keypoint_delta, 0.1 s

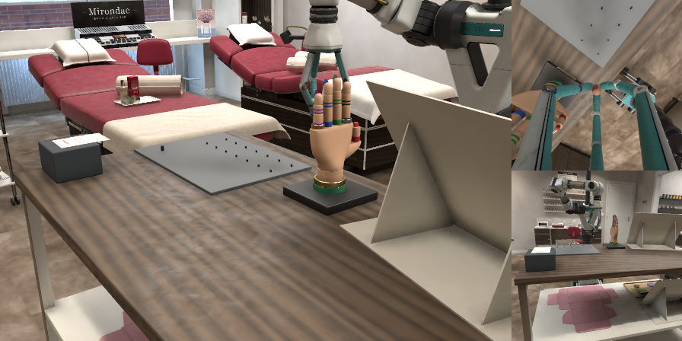R 141 287 1192, -1 100 1, 74 -1 68, 14, tips 0 -14 198, 13 6 198, -11 6 198. Base. Camera 1285, -1 33 94, 100 2 0

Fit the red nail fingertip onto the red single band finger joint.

R509491491509500513493500488t500507498i491494497m508495497 B500500500
